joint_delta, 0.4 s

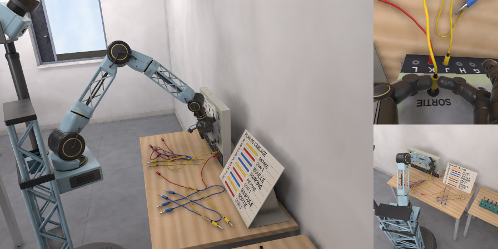R joints -12 38 -31 101 45 33 -119, 813 -119 138, 33 1 -94, 27 96 11, 6, tips 0 -17 159, 30 95 176, 0 13 161, -30 95 176. Torso joints 470. Base. Camera -83 -1439 888, 45 81 -37, 86 -51 -7

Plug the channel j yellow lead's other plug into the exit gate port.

R511488519519511475466504t500499500i500515491m500500499r500515490 B500500500
